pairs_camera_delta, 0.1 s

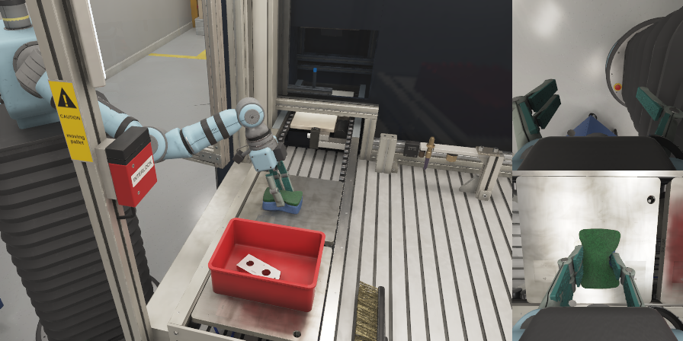R 65 60 1047, 34 84 42, -26 52 -81, 45. L -705 141 1678, 7 78 63, 48 53 -70, 120. Camera 1595, -1 -84 -53

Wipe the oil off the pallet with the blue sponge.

R: position x=+12 y=-18 z=+36 rotation rx=-0.1 ry=+0.0 rz=-0.1 grip=-1 | L: position x=+1 y=+0 z=+0 rotation rx=+0.0 ry=+0.0 rz=+0.1
